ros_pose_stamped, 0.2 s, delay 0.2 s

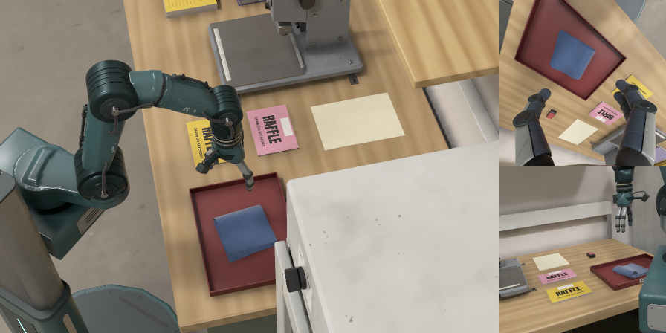R 295 -318 1083, 0 1 -100, 10 100 1, 89, tips 0 -52 123, 10 51 124, -10 51 124. Camera -536 -986 2556, 48 35 -81, 55 -84 -4
pose: {position: {x: 0.2951, y: -0.3179, z: 1.0835}, orientation: {x: 0.049, y: 0.999, z: 0.005, w: 0.001}}
gripper: {position: 0.0888}
thumb: {thumb_x: 0.0000, thumb_y: -0.0523, thumb_z: 0.1225}
index: {index_x: 0.0097, index_y: 0.0509, index_z: 0.1235}
middle: {middle_x: -0.0097, middle_y: 0.0509, middle_z: 0.1235}

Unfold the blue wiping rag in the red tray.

pose: {position: {x: 0.3009, y: -0.3615, z: 1.0212}, orientation: {x: 0.187, y: 0.982, z: 0.011, w: 0.002}}
gripper: {position: 0.0699}
thumb: {thumb_x: 0.0000, thumb_y: -0.0422, thumb_z: 0.1221}
index: {index_x: 0.0097, index_y: 0.0402, index_z: 0.1230}
middle: {middle_x: -0.0097, middle_y: 0.0402, middle_z: 0.1230}
